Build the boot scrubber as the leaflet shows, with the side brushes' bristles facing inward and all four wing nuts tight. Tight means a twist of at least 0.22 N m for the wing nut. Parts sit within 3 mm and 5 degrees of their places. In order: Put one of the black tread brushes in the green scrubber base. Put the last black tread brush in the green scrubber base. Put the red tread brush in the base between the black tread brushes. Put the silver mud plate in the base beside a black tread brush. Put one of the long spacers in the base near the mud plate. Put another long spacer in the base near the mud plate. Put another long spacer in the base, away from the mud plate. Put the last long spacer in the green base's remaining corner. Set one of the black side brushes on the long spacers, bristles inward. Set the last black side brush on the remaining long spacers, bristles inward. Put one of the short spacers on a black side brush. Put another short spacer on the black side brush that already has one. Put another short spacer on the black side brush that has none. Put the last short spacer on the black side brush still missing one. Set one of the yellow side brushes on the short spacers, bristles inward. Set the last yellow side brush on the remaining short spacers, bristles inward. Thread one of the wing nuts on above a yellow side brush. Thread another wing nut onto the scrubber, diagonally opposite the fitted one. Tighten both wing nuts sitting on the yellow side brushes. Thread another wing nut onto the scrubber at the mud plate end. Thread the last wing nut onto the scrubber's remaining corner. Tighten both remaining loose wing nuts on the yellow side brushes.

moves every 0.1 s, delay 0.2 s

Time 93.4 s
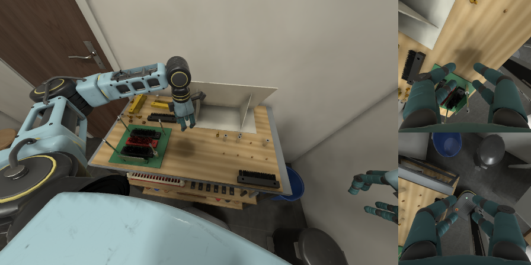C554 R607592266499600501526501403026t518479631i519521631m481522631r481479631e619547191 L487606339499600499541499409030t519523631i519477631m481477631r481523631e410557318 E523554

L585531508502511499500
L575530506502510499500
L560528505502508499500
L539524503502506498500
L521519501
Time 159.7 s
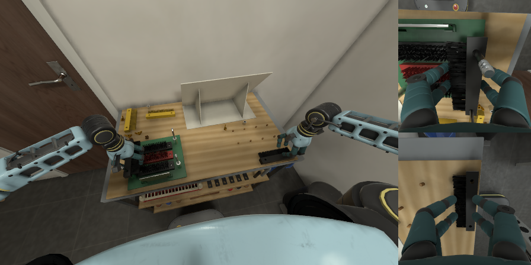C554 R596631323499600501520501402027t518479631i519521631m481521631r481479631e623548257 L428629308501600502402502479051t519535631i519467631m481467631r481535631e378567249 E489554

Lt500506500i500492500m500492500r500506500
Lt500504500i500494500m500494500r500504500
hold
hold
L499499499
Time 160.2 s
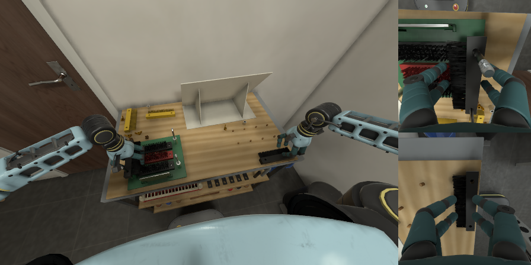C554 R596631323499600501520501402027t518479631i519521631m481521631r481479631e623548257 L428629308501600502402502479065t519541631i519460631m481461631r481541631e378567249 E489554

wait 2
L500497499
L500491499
L499481500
L497465500500498500500
L493451503500495500500
L483446510499486500500
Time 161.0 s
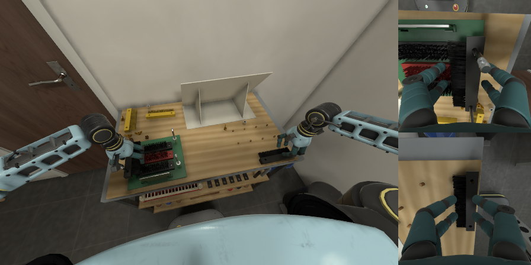C554 R596631323499600501520501402027t518479631i519521631m481521631r481479631e623548257 L428627308501600502402502479066t519541631i519459631m481459631r481541631e378566249 E489554

L472449520499476500500
L459470531499463500500
L450494538499454500500e502494508
L444517542499450500500
L442532543499448501500
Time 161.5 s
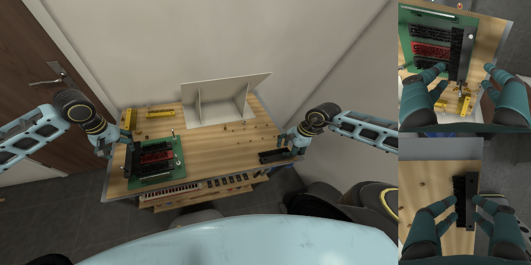C554 R596631323499600501520501402027t518479631i519521631m481521631r481479631e623548257 L421609313501600502409502459066t519541631i519459631m481459631r481541631e377561250 E489554

L441540543500449501500
L434546545500448503500
L442549541499455501500
L455541530500464501500
L475530516501476502500
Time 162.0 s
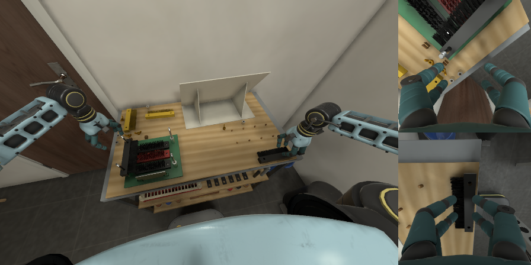C554 R595631324498600501520501402027t518479631i519521631m481521631r481479631e622548258 L400618330501600500453500412068t519541631i519457631m481459631r481541631e379564257 E489554

L487521506
L495513502
hold
hold
hold
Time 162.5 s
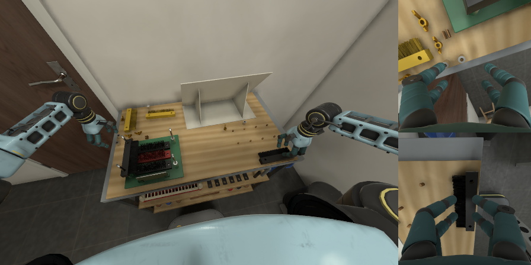C554 R596631323499600501520501402027t518479631i519521631m481521631r481479631e623547257 L390630337500600499484499401067t519541631i519458631m481459631r481541631e384567262 E489554

hold
hold
L500500499
hold
L500501500
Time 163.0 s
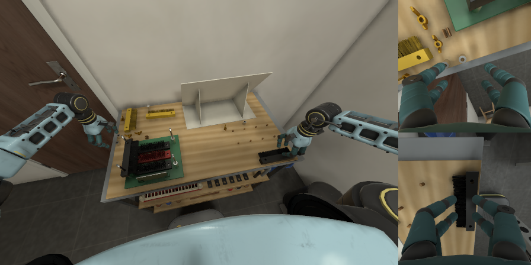C554 R596631323499600501520501402027t518479631i519521631m481521631r481479631e623547257 L390631337500600500484500401067t519541631i519458631m481459631r481541631e384568261 E489554

hold
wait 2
R499503499t500494500i500506500m500506500r500494500
R498506498t500482500i500518500m500518500r500482500
R498510498t500479500i500521500m500521500r500479500
R498513498
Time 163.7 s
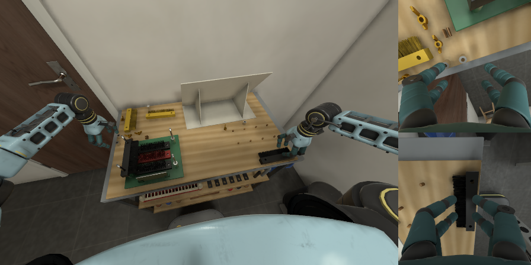C554 R596631323499600501520501402028t518478631i519522631m481522631r481478631e623548257 L390632337500600500484500401067t519541631i519458631m481459631r481541631e385568262 E489554

R498516498
R498518498
R498520498
R499520498
R499517498
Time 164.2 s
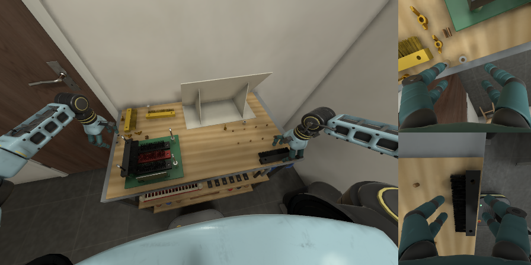C554 R595636323499600500520501402069t518457631i519542631m481542631r481458631e623548259 L390632337500600500484500401067t519541631i519458631m481459631r481541631e385568262 E489554

R499512499
R499507500
hold
hold
hold
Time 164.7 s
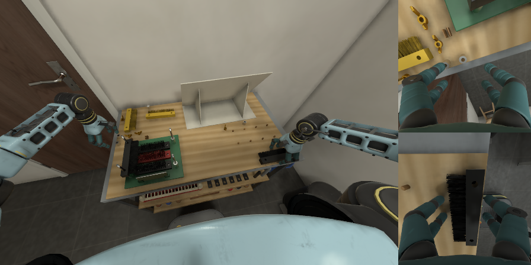C554 R595642323499600501521501402070t518457631i519543631m481543631r481457631e623550261 L390632337500600500484500401067t519541631i519458631m481459631r481541631e385568261 E489554

hold
Rt500512500i500488500m500488500r500511500
hold
Rt500511500i500489500m500489500r500511500
Rt500502499r500505499
Rt500507499i500487498m500487498r500512498
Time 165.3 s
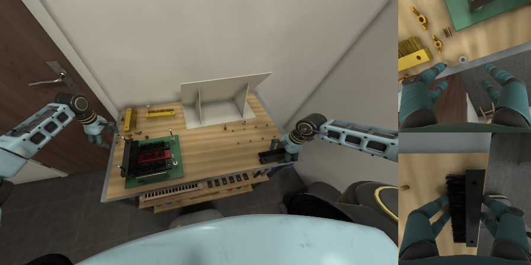C554 R595643323499600501520501402053t518466631i519535631m481535631r481465632e623550262 L390632337500600500484500401067t519541631i519458631m481459631r481541631e385568261 E489554

Rt500513497i500478495m500478495r500521495
R499494499t500514497i500477494m500477494r500522495
R499485499m500478495
R485475499500495500500i500478495
R460468499501486500500
R436466499501478500500
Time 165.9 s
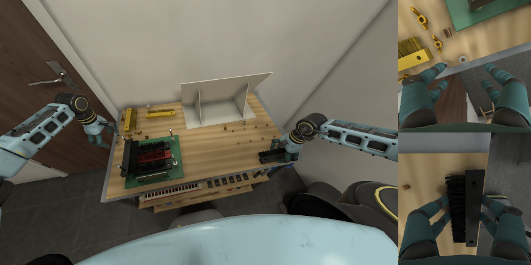C554 R594641323499600501521501402050t518467631i519533631m481533631r481467631e623549261 L390632337500600500484500401067t519541631i519458631m481459631r481541631e385568261 E489554

R419466500501472500500
R411468501500469500500
R407468501500468500500
R405468500500468501500e472513563
R404469498500468501500
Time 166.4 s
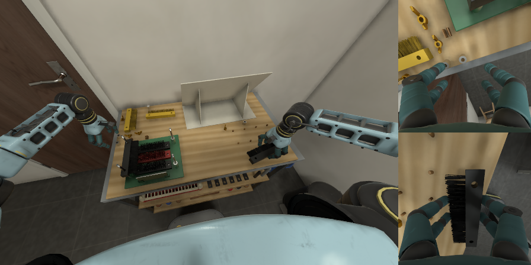C554 R573629323499600501545502411050t518467631i519533631m481533631r481467631e621551268 L390632337500600500484500401067t519541631i519458631m481459631r481541631e385568262 E489554

R404470498500468501500
R405472499500467501500
R405472500501467501500
R405471501501467502500
R404470501501468502500e421496552
